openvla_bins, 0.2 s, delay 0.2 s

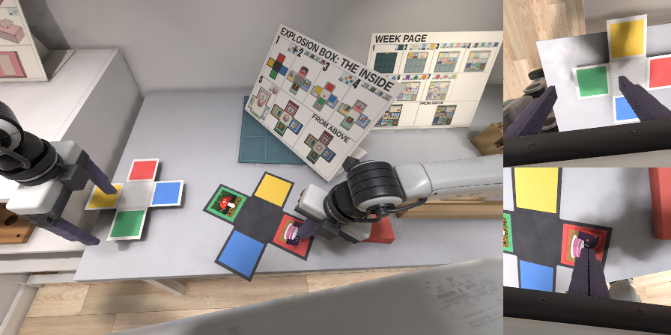R 126 157 534, -19 50 84, 87 48 -9, 0. L -330 101 481, 0 59 81, -6 -81 59, 108. Base. Head -10 54. Camera 564, 0 -59 -81

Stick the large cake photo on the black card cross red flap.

128 132 132 128 128 128 0 128 128 128 128 128 128 216 128 128 128 128 128
